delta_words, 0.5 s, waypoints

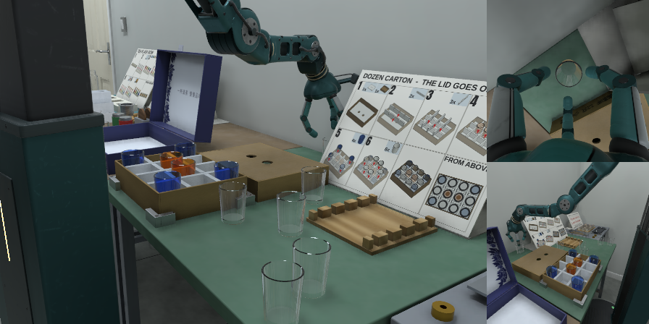R 236 262 1221, 23 97 0, -48 11 -87, 65, tips 0 -40 153, 36 21 153, -36 21 153. Base. Camera 363, 0 28 96, 100 0 0

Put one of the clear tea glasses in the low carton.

R right 8 down 10 near 2 tipaway 0 close 1t500500500i500500500m500500500 B500500500
